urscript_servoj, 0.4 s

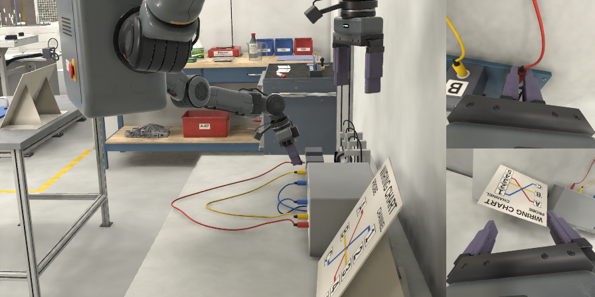R joints -10 135 20 120 -68 40 140, 389 -367 453, 0 0 -100, 0 100 0, 94. L joints 46 16 23 31 -28 -64 -30, 685 432 54, 33 -17 -93, 47 88 0, 13. Torso joints 559. Base. Camera -266 -1352 643, 35 90 -26, 93 -37 -3
servoj([-0.1716, 2.3606, 0.3460, 2.0907, -1.1918, 0.7003, 2.4440]) # right
rq_move(0) # right
servoj([0.8051, 0.2821, 0.4064, 0.5455, -0.4838, -1.1126, -0.5178]) # left
rq_move(219) # left
set_torso([0.559])
set_base([0.000, 0.000, 0.0000])

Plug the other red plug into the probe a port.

servoj([-0.1720, 2.3613, 0.3460, 2.0891, -1.1918, 0.7005, 2.4430]) # right
servoj([0.8339, 0.2862, 0.3925, 0.4956, -0.4577, -1.0907, -0.5384]) # left
rq_move(255) # left
set_base([0.000, 0.000, 0.0002])
